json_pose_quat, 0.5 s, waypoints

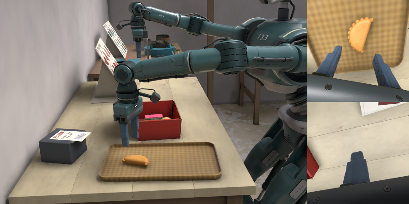R 550 -375 231, 0 0 -100, -3 -100 0, 0. L 601 279 88, 0 0 -100, 44 90 0, 58. Base. Camera 579 1367 538, -5 -95 -30, -100 6 -4
{"right": {"position": [0.550, -0.375, 0.231], "rotation": [0.002, -1.000, 0.015, -0.001], "gripper": 0.000}, "left": {"position": [0.601, 0.279, 0.088], "rotation": [0.002, 0.227, 0.974, 0.002], "gripper": 0.058}, "base": [0.000, 0.000, 0.000]}

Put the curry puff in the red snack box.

{"right": {"position": [0.550, -0.374, 0.231]}, "left": {"position": [0.585, 0.283, 0.021], "rotation": [0.000, 0.237, 0.971, 0.002]}}
